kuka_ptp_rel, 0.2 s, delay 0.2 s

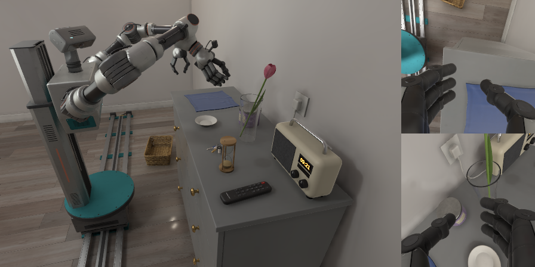R joints 137 43 -113 80 -105 85 -10, 683 -396 1078, 63 -43 -65, -69 -70 -21, 36, tips 0 -28 145, 23 26 146, 0 26 147, -23 26 146. L joints 128 22 -125 65 -51 91 32, 618 170 959, 0 0 -100, 100 -1 0, 35, tips 0 27 145, 23 -26 146, 0 -26 146, -23 -26 146. Torso joints 445. Base. Camera 303 -1292 1375, 25 82 -51, 96 -29 0

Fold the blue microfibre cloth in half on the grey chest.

R: PTP_REL {A1 -2.69, A2 -4.43, A3 1.50, A4 -6.98, A5 5.78, A6 4.93, A7 5.11}
R: GRIP(35.5)
L: PTP_REL {A1 -0.81, A2 -1.88, A3 0.42, A4 -0.97, A5 0.29, A6 -0.40, A7 0.99}
L: GRIP(36.1)
